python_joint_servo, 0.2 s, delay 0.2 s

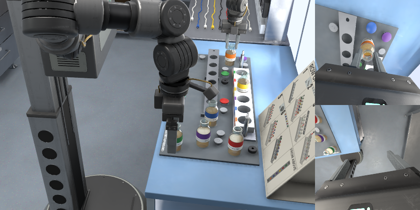R joints -18 125 18 117 -71 27 133, 395 -487 319, 0 0 -100, 0 -100 0, 110. L joints 98 36 -126 65 -64 19 29, 615 426 105, 0 0 -100, 100 -5 0, 31. Torso joints 812. Base. Camera 426 -1216 915, -8 81 -58, 100 9 0
right.servo_j([-0.318, 2.177, 0.319, 2.050, -1.232, 0.474, 2.328])
right.gripper.move(0.110)
left.servo_j([1.710, 0.625, -2.195, 1.131, -1.113, 0.328, 0.499])
left.gripper.move(0.031)
torso.move(0.812)
base.move(0.000, 0.000, 0.000)

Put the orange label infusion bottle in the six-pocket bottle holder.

right.servo_j([-0.315, 2.175, 0.318, 2.051, -1.233, 0.474, 2.327])
left.servo_j([1.726, 0.628, -2.192, 1.142, -1.128, 0.330, 0.500])
left.gripper.move(0.022)
